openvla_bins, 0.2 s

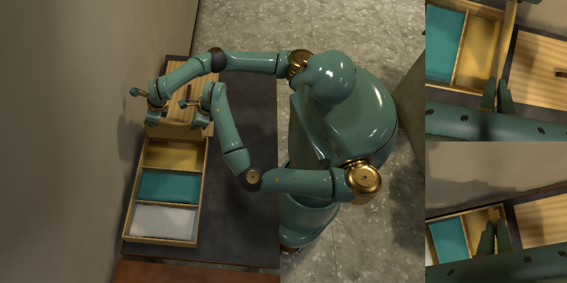R -232 -72 1195, -31 46 83, 9 -86 51, 7. L -71 -59 1186, -37 45 81, 9 -85 51, 6. Base. Camera 1958, 0 -51 -86

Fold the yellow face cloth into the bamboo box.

127 132 133 128 128 128 18 127 132 134 128 128 128 17 128 128 128
